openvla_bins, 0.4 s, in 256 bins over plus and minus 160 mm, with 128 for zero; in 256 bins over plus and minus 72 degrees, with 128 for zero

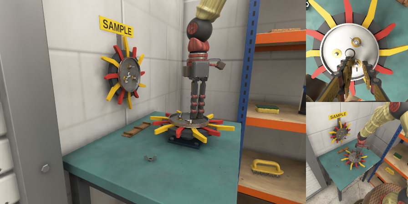R 153 36 596, 0 98 21, -5 -21 98, 26. Base. Camera 260, 0 -98 -21

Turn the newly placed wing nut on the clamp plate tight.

128 131 129 128 125 127 0 128 128 128
